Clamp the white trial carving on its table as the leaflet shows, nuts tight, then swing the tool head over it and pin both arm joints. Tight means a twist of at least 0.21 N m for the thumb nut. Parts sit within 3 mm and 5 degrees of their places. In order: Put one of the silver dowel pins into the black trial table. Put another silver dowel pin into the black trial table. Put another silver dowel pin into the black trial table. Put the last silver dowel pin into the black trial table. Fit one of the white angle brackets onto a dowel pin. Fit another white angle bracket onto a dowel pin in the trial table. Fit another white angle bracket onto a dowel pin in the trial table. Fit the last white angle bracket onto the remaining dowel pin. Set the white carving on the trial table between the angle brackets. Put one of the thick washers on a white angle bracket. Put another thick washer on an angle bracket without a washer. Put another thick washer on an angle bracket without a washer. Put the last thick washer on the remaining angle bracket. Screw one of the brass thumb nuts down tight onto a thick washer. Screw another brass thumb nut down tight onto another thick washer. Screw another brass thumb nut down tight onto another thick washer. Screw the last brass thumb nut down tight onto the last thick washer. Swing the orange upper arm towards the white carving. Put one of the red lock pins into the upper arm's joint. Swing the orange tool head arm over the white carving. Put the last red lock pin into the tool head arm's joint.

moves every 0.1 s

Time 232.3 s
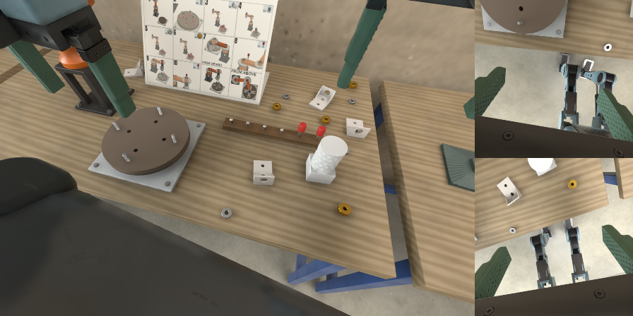C555 R541530291500600501592500461110e599493244 L451540301500600499592500461110e377487277 E523555

hold
B504502506
B513509521
B523516538
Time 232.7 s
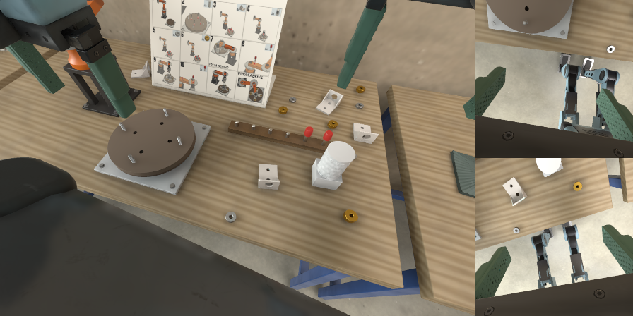C555 R541530291500600501592500461110e600493242 L450540301500600500592500461110e378487279 E523555

B529520546
B527518543
B518512528
hold
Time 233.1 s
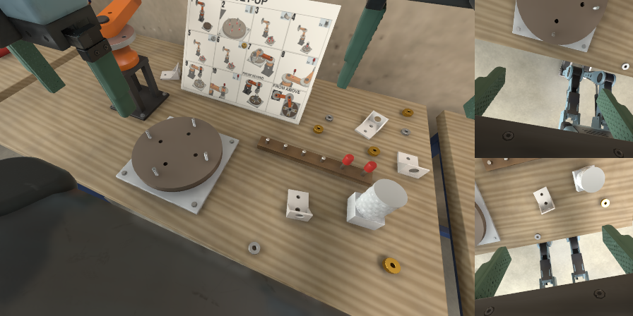C555 R541530291501600500592499461110e600493242 L451541300500600499592499461110e378487276 E523555

hold
hold
hold
hold
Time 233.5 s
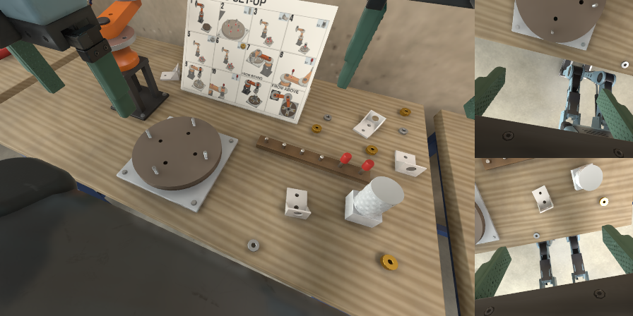C555 R541530291500600501592500461110e599493244 L451540301500600499592500461110e377487277 E523555

hold
hold
E499500
E486497
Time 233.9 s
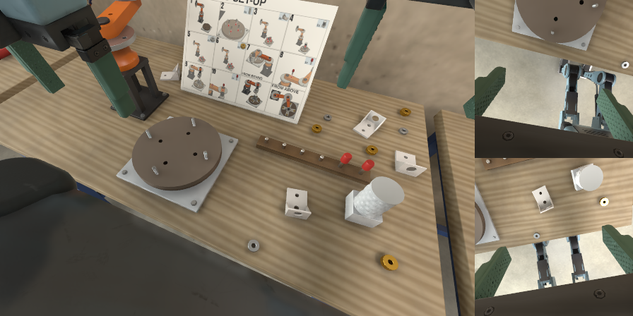C555 R541530291500600501592500461110e599493244 L450540300500600499592500461110e377487277 E523555

E460491
E433485
E418482
E426484
